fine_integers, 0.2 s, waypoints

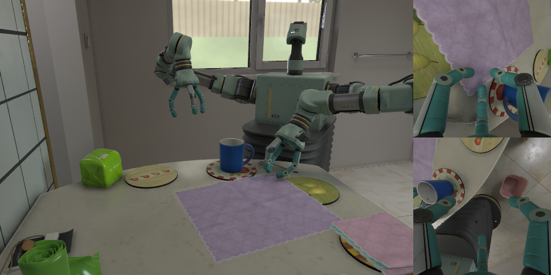R 409 -260 170, 10 23 -97, -63 -74 -23, 105, tips 0 -61 147, 53 30 146, -52 30 147. L 460 76 36, 55 -29 -79, 70 -37 62, 34, tips 0 25 146, 22 -12 147, -22 -13 147. Camera 1248 339 393, -81 -51 -30, -53 85 -1
40930,-26031,16982,-27183,9925,-201,10530,0,-6088,14671,5266,3012,14642,-5223,3033,14678,45980,7629,3559,21705,13137,4518,3430,0,2518,14635,2190,-1228,14678,-2169,-1276,14689

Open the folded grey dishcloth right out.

40941,-26086,16989,-27141,9901,-267,10530,0,-6077,14666,5277,3000,14615,-5310,3096,14670,46005,7634,2097,21577,13241,4605,3390,0,2486,14710,2174,-1241,14676,-2175,-1291,14685
